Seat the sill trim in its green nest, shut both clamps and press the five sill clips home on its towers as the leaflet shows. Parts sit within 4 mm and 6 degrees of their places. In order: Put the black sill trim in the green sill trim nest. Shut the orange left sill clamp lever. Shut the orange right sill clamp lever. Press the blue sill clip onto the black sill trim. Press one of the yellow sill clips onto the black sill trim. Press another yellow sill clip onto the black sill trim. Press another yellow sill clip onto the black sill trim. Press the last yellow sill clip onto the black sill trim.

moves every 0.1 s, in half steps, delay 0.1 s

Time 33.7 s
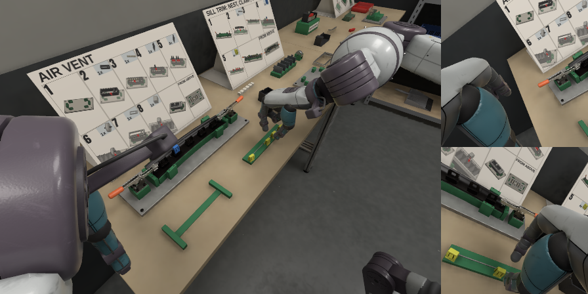C545 R539610373495600506435492576009t521537653i523579655m509554593e640571431 L453578286500600500577500436083t521514652i522374654m509446593e501575170

R492530490
R496528496t500501500i500498500
R500518502t500504500i500496500
R500510502i500496500
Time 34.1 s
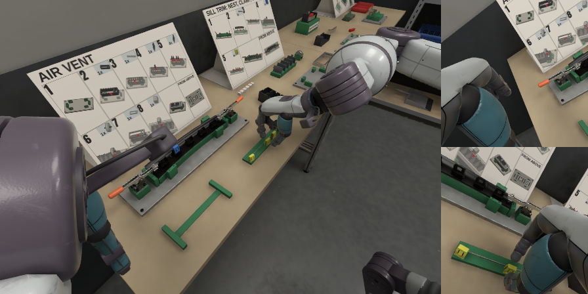C545 R537615371495600505436493576009t521537653i523579655m509554593e638574430 L453578286500600500577500436083t521514652i522374654m509446593e500575170

Rt500504500i500496500
Rt500503500i500495500
R500500500t500503500
R500498500t500503500i501495500
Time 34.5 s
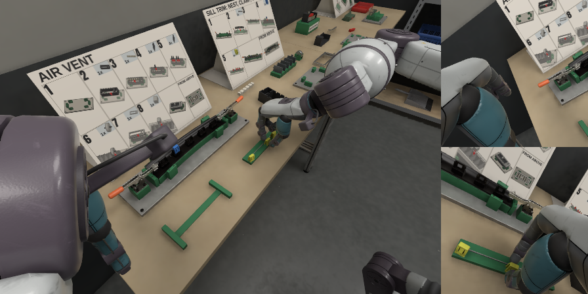C545 R537616371495600505436493576002t521542653i524574655m509554593e638575430 L453578286500600500577500436083t521514652i522374654m509446593e501575170

R500492500t500499500i500499500
R500482500t501505499i501494498m500500499e498484502
R500468500t501510497i502489496m500499496e496476502
R500462500t501514495i502487495e496476500
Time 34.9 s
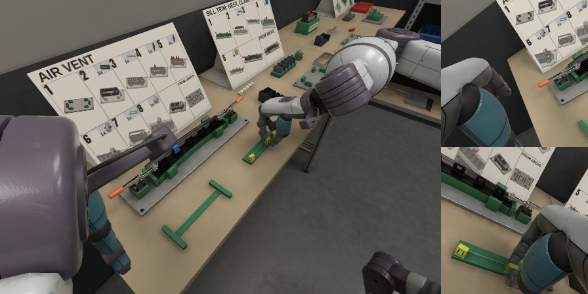C545 R537615371495600505436492576000t521542653i524571655m509554593e638574430 L453578286500600500577500436083t521514652i522374654m509446593e500575170

R500476500m500500496
R500492500t502514496i502488496m500500496
Rm500500496
Rm500500496
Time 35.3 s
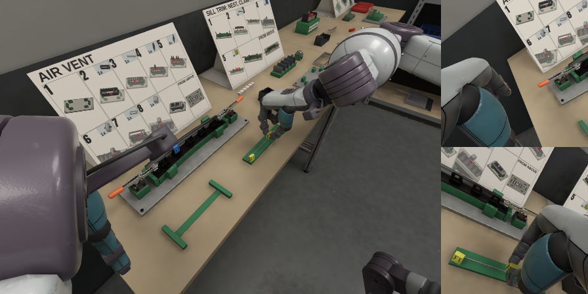C545 R537609371495600505436492576000t521544652i524570654m509554588e638571430 L453578286500600500577500436083t521514652i522374654m509446593e500575170

Rt502513496m500500496
R490494500
R464478502t502512496i502487495m500500496
R436466506500498500500
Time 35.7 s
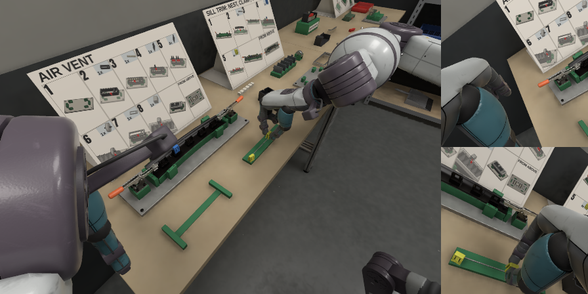C545 R536609371495600505436492576000t521544653i525571655m509554583e637571430 L453578286500600500577500436083t521514652i522374654m509446593e500575170

R414464509e446474480
R402466511500498500500t502513496i502487496m500501498e438474476
R396472511500498502500e436480474
R394482509500496502500e436490470
